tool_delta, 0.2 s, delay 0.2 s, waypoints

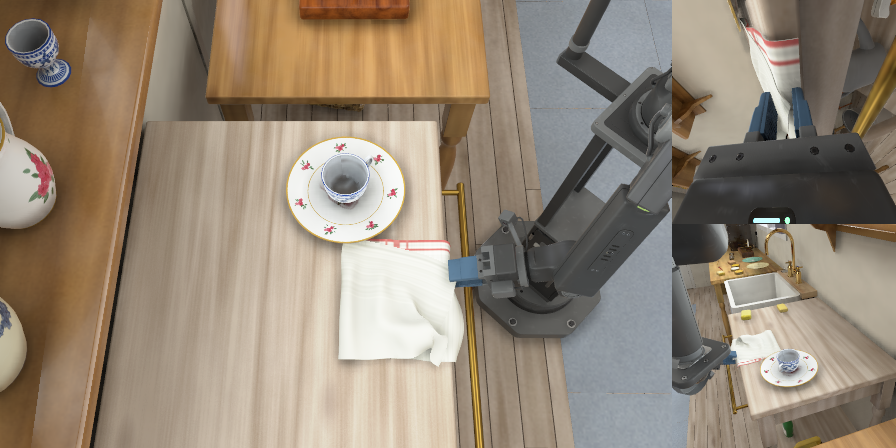R 189 1033 358, -94 34 1, 34 94 0, 22. Camera 1039, -2 92 40, 100 2 0

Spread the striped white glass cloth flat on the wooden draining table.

R500498503500500500500
